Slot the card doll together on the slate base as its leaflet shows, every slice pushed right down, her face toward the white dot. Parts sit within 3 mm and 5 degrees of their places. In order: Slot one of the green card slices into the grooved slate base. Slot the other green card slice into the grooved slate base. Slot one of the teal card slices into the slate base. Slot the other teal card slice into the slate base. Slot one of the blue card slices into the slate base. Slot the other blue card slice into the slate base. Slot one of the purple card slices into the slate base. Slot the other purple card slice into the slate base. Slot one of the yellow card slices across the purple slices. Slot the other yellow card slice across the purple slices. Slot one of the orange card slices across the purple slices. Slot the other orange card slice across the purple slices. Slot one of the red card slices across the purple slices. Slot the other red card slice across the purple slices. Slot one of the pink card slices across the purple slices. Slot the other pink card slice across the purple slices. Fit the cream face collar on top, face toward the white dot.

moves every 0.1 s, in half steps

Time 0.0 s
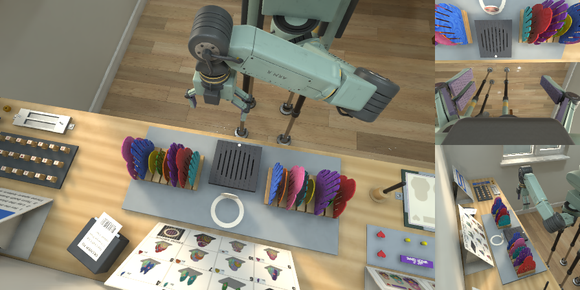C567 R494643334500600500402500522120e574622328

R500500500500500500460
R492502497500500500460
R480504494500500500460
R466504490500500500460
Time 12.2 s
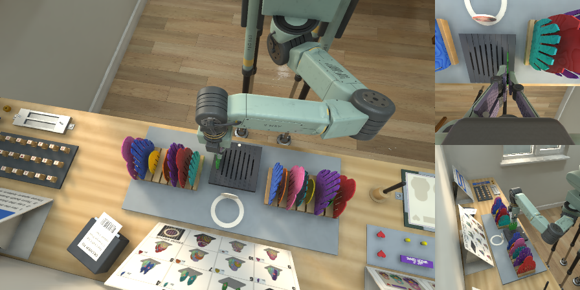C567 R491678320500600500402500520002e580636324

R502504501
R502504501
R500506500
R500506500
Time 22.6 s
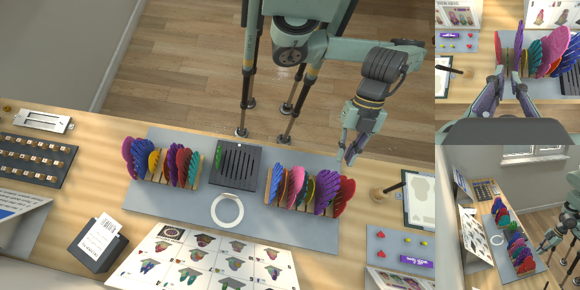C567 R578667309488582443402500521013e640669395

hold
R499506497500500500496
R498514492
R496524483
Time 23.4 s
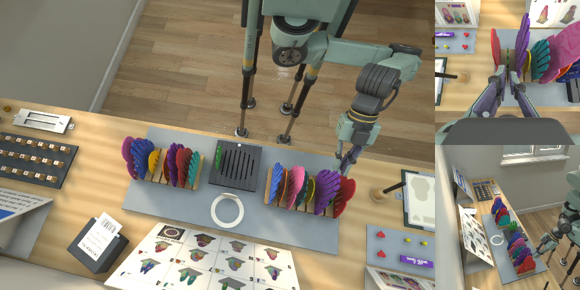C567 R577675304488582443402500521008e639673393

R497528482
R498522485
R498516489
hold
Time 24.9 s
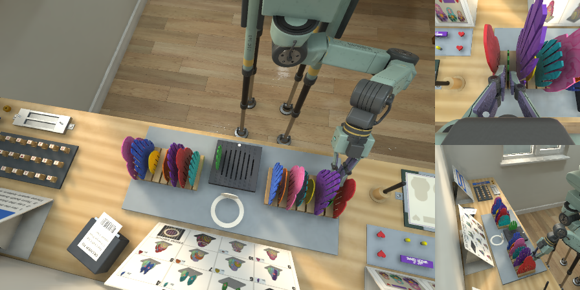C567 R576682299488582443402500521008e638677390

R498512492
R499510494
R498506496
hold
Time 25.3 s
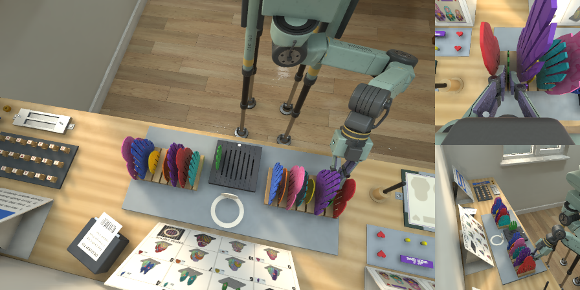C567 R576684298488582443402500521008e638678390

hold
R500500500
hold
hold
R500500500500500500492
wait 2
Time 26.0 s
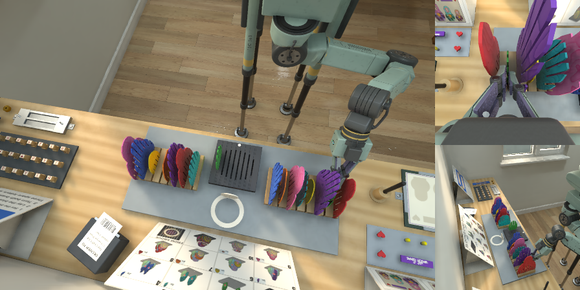C567 R576685298488582443402500521003e638678389

hold
hold
hold
hold
hold
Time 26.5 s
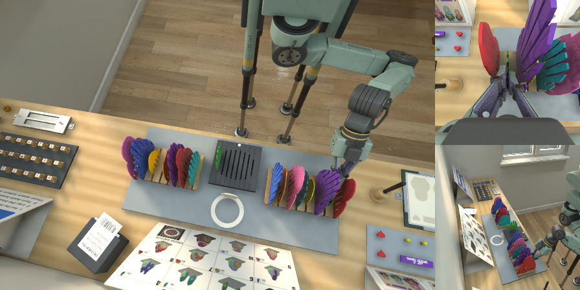C567 R576685298488582443402500521002e638678389

R501486503
R502468508
R504450519
R505442529
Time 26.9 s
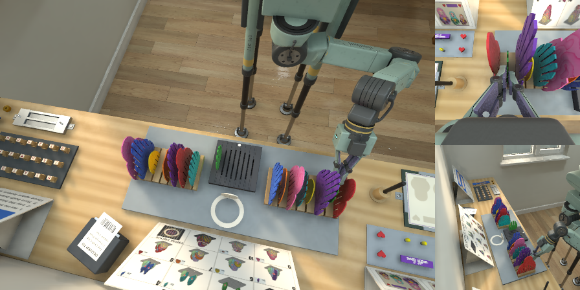C567 R576679299488582443402500521002e638675390

R508440536
R509444539
R510446540
R509444541
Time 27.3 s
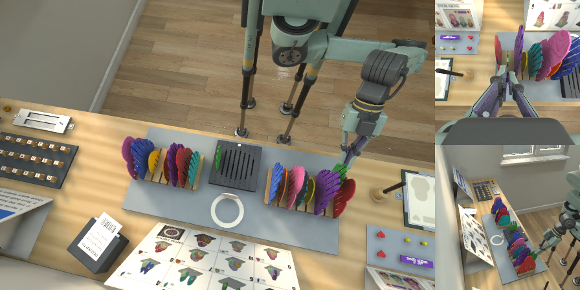C567 R578666308488581443402500521002e639668393

R510444544
R508446543
R503446544
R490450541
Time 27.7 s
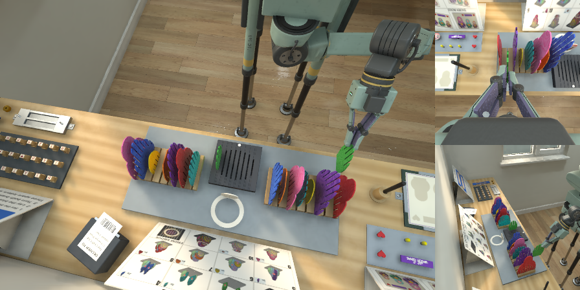C567 R579656316488581443402500521002e640662398

R469460537
R450474530
R437486524
R434496518
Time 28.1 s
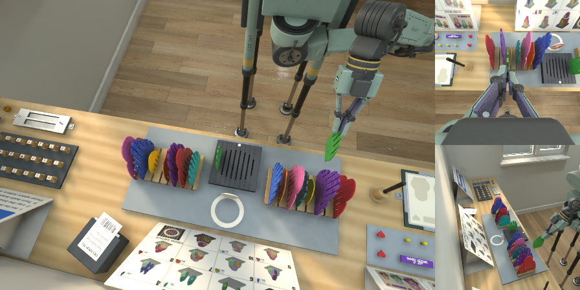C567 R568649323489582443402501520002e639653396

R431500515
R429500514
R429500514
R431500515
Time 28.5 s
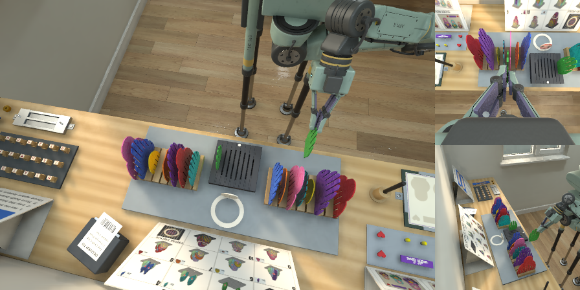C567 R554650326489582443402501520002e637643389

R431502515
R431500515
R431502511e471438467
R427502506e465436466
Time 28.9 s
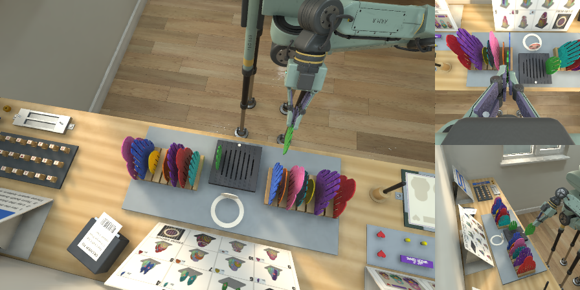C567 R540650329489582443402501520002e631631382

R431506496e461440461
R432508488e458460440
R435510475e453484413
R439512469e451504402
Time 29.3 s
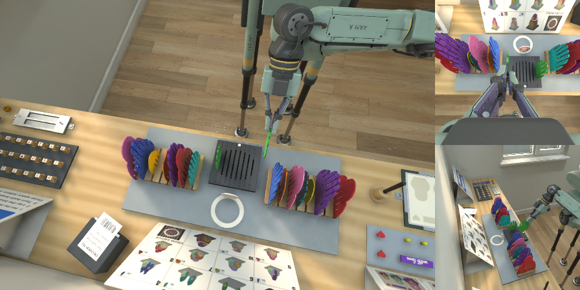C567 R526652326488582444402500521002e622622370

R452510472e458504424
R469506482e471506448
R484502492e485506471
hold
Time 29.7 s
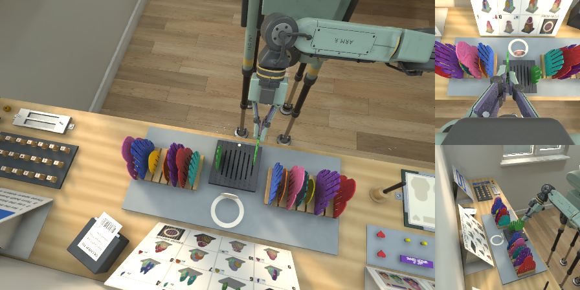C567 R520653322488582443402500521002e616623358

hold
hold
R500504500
R500516500e500516500
R500532500e500534500
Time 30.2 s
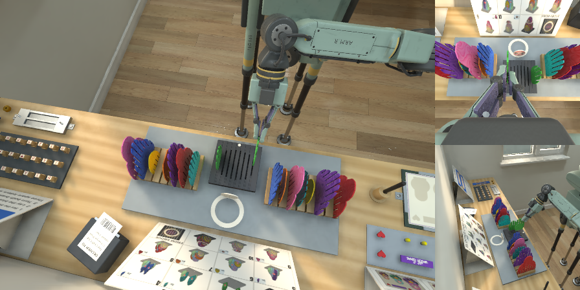C567 R520653322488582443402500521002e616624357

R500546500e500548500
R500554500e503550499
R500556500e503548499
R500550500e502544501
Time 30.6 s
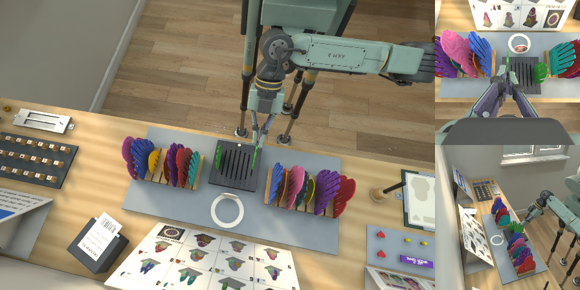C567 R520665322488582443402500521002e616634357

R500544500e500544500
R500544500e500546500
R501544498e500546500
R501540498e500544500
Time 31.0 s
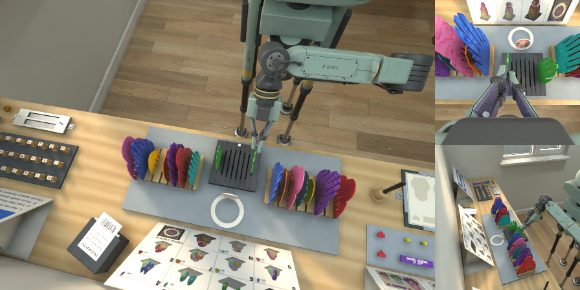C567 R520674322488582443402500521002e616643357

R500528500e499538502
R499514502e497522501
hold
hold
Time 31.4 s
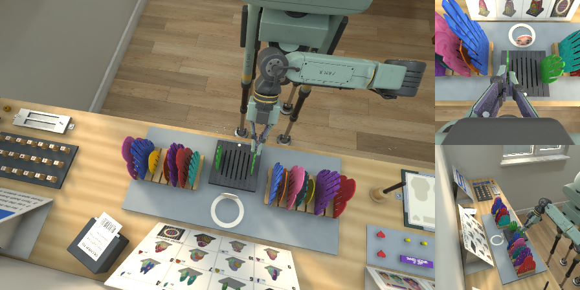C567 R520678322488582443402500521002e615648357

R500502500
hold
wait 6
R500502500
R500504500
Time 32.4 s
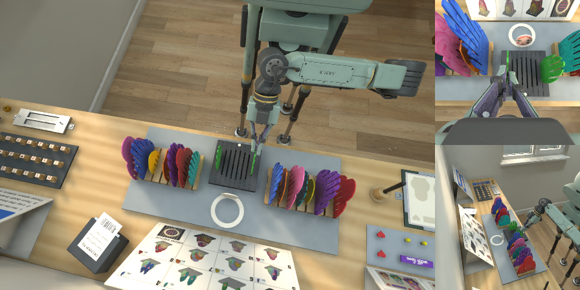C567 R520678322488582443402500521002e615648357

R501506498
R501506498
R500506500
R500508500
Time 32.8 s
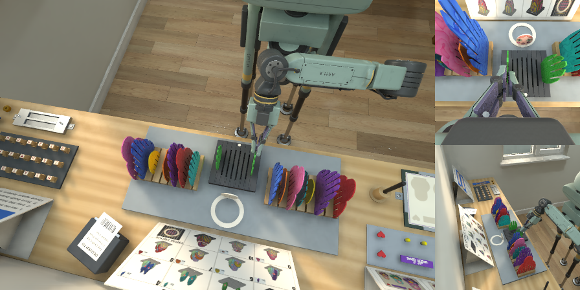C567 R520679322488582443402500521002e616648357

R500508500
R500508500
R500506500
R500508500
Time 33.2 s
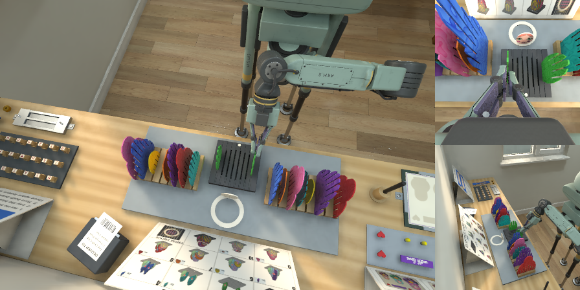C567 R520680322488581443402500521002e616649357

R500508500
R501512498
R499514497
R499510497
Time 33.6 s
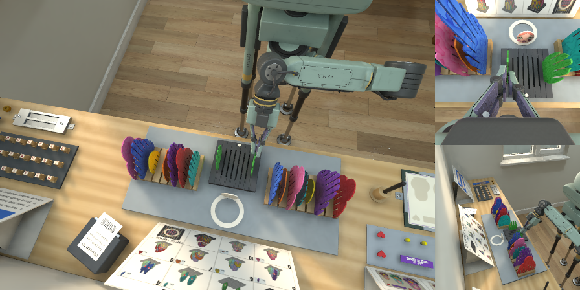C567 R520682322488582443402500521002e616650357

R500506500
R500506500
R500508500
R500510500
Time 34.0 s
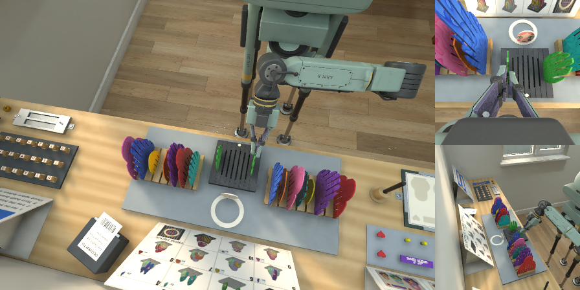C567 R520683322488581443402500521002e616650357

R500500500500500500500
hold
hold
hold
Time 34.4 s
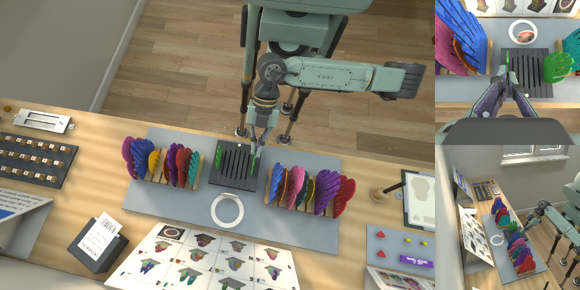C567 R520683322488581443402500521002e616650357

hold
hold
R500500500500500500514
R500500500500500500504
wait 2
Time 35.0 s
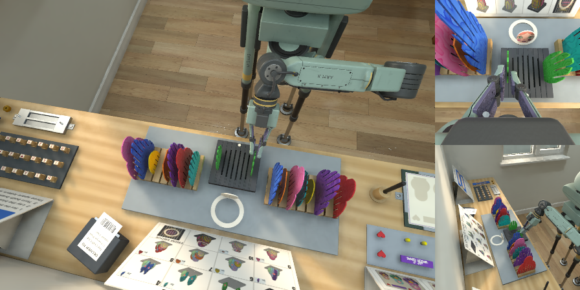C567 R520683322488581443402500521010e616650357

hold
hold
hold
R500492500e500490500
R500478500e500476500
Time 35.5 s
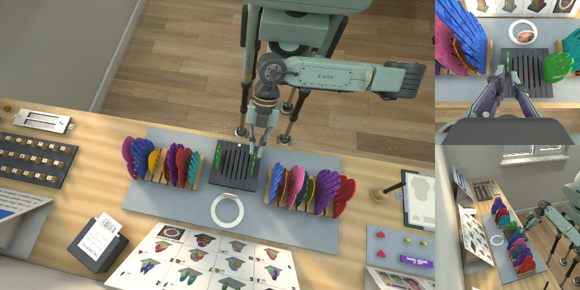C567 R520682322488581443402500521010e616649357

R500460500e500462500
R500450500e498456499
R500446500e498452499
R500450500e500452500
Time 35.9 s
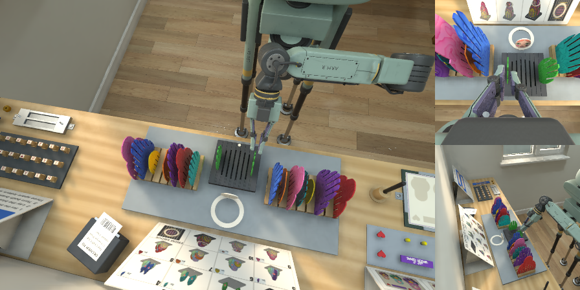C567 R520674322488581443402500521010e616641357

R500452500e499452502
R500454500e499454502
R500456500e500456500
R500458500e500458500
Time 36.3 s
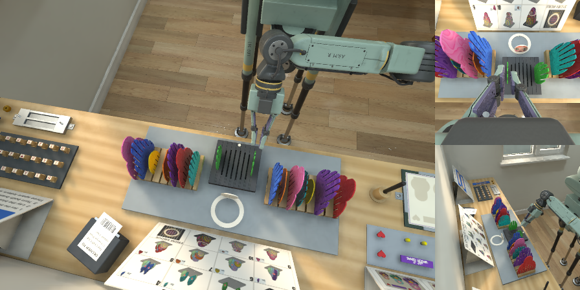C567 R520663322488581443402500521010e616631357

R500460500e500458500
R500456500e500456500
R500456500e500456500
R500460500e500458500
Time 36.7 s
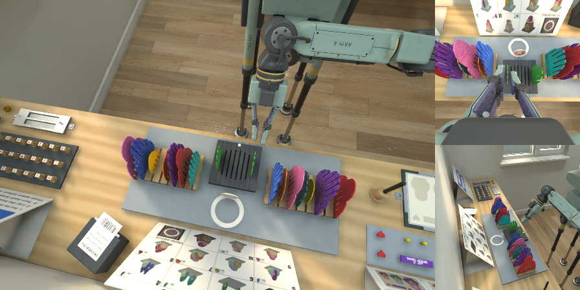C567 R520654322488581443402500521010e616622357

R500472500e501462498
R500486500e501478498
hold
hold
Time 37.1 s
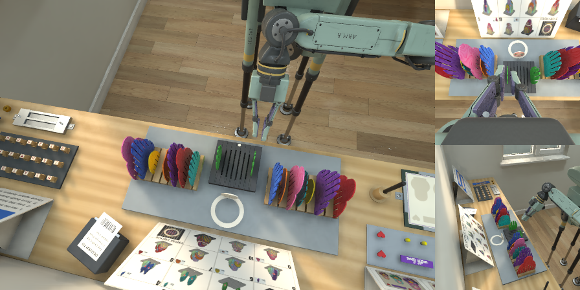C567 R520650322488581443402500521010e616617357

hold
hold
R515500495503500499500
R533502490
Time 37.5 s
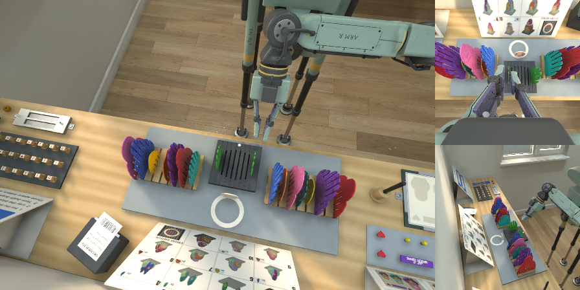C567 R522650321488582444402500521010e617618357

R549504486506500499500
R558506483508500498500
R566504482508500498500
R566504482508500498500
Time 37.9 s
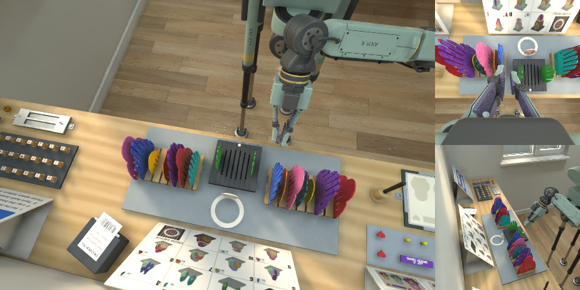C567 R532651319489584448402500521010e625627363

R567506481508498498500
R566512478508498498500
R562518478508500498500
R557526474508500498500
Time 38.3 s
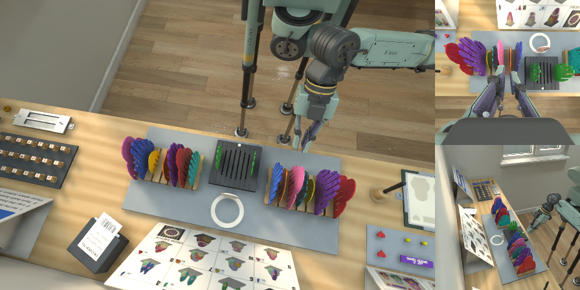C567 R547654314489588454402499521010e631636370

R549534472507500497500
R543540470507500497500
R532534475
R522524483503498499500
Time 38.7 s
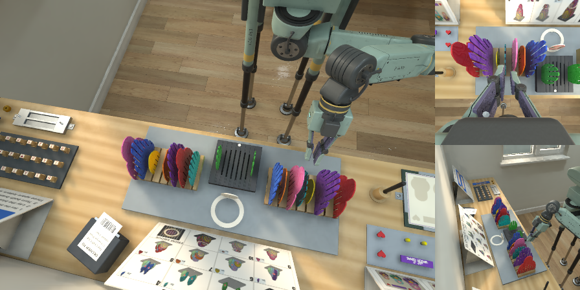C567 R555662308490590457402499521010e634644373

R510512492
hold
R500500500
hold
hold
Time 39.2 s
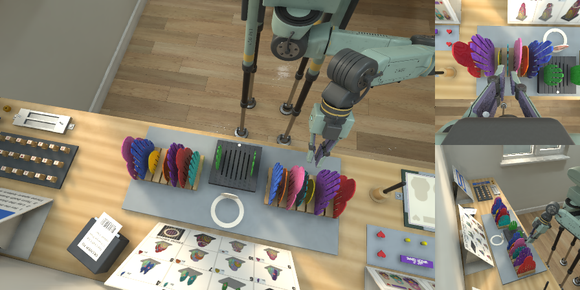C567 R556663308491590457402499520010e634645374

R498508496500500500503
R498516492
R499526487
R497530486501500498495
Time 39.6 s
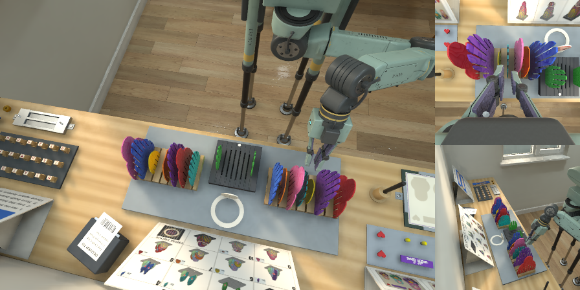C567 R556665306491590457402499520013e634647373

R495534485
R495534485
R498534485498500499500
R497534486
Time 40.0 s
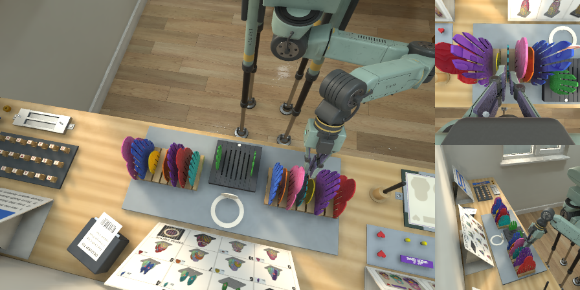C567 R555673303491590458402500520006e634650371

R498526489
R498518492
hold
hold
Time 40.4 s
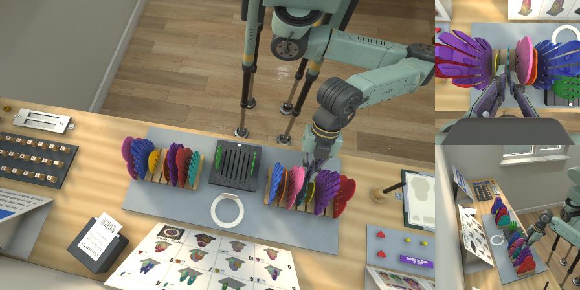C567 R555677301492590458402501520006e633652371

hold
R500500500500500500494
hold
hold
hold
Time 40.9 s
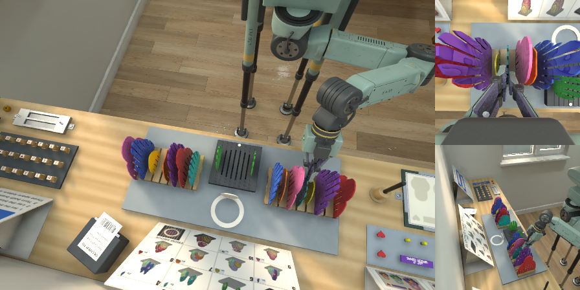C567 R555677301492590458402501520003e633652371

hold
hold
hold
hold
R501486503
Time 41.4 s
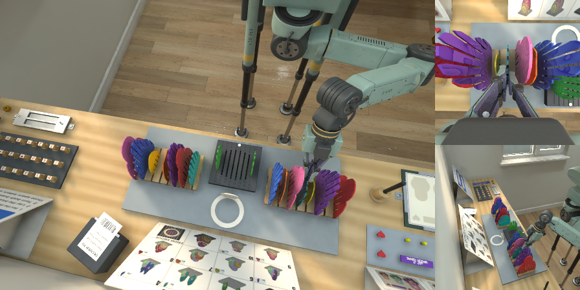C567 R555677301492590458402501520002e633652371

R501470506
R503454514
R506448525
R508448536
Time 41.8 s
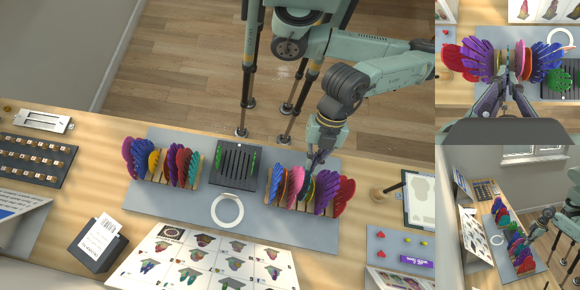C567 R556667305492590457402501520002e633647372

R508452543
R512456545
R510456547
R510454547e509458549
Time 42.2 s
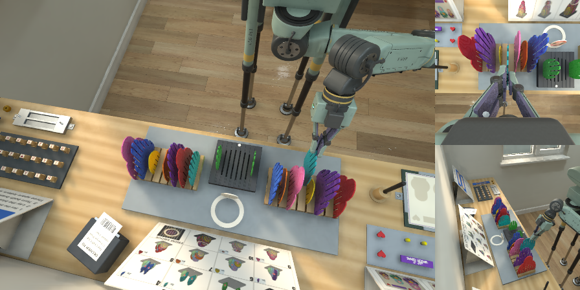C567 R558658314492590457402501520002e635643377

R509454549e507448556
R505454548e504458545
R497458546
R482464543
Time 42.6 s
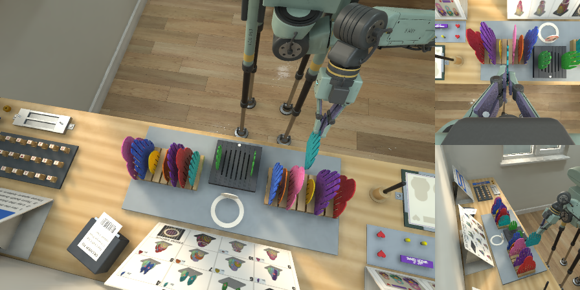C567 R558649324492590457402501520002e636635386

R464472539
R447482531
R439492521
R435498516
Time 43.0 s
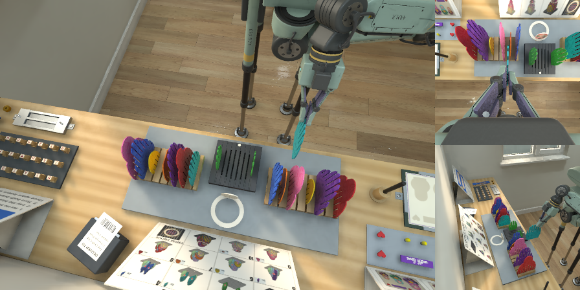C567 R547645330492590457402501520002e632626383

R435500513e470460455
R434502510e468462454
R434502510
R436506504e461462454
